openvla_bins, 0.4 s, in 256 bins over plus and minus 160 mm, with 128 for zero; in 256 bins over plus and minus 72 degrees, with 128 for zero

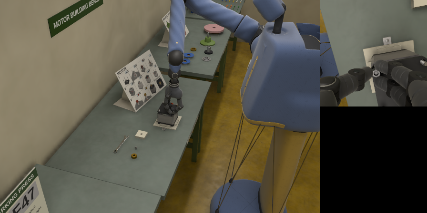R 81 25 2077, 0 83 56, -84 -30 44, 2, tips 0 -13 177, 15 11 178, -15 12 178. Base. Camera 1319, 0 -83 -56

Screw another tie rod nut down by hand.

126 128 127 128 188 168 0 128 130 127 128 126 127 128 127 128 128 128 128
